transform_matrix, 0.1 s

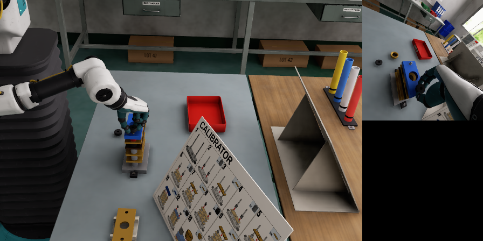R 446 -392 972, 1 0 -100, 76 64 0, 18, tips 16 30 124, 24 64 126, 5 62 125, -10 43 56, -22 42 51. Base. Camera 498 -1347 1683, 8 81 -58, 100 -8 3
matrix: -0.644 0.765 0.006 0.446 0.765 0.644 -0.002 -0.392 -0.006 0.003 -1.000 0.972; gripper: 0.018; thumb: 0.016 0.030 0.124; index: 0.024 0.064 0.126; middle: 0.005 0.062 0.125; ring: -0.010 0.043 0.056; little: -0.022 0.042 0.051
base: 0.000 0.000 0.000

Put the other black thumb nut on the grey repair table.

matrix: -0.767 0.641 -0.003 0.445 0.641 0.767 0.004 -0.392 0.005 0.001 -1.000 0.971; gripper: 0.004; thumb: 0.019 0.056 0.114; index: 0.021 0.048 0.120; middle: 0.005 0.048 0.118; ring: -0.010 0.042 0.056; little: -0.021 0.042 0.051
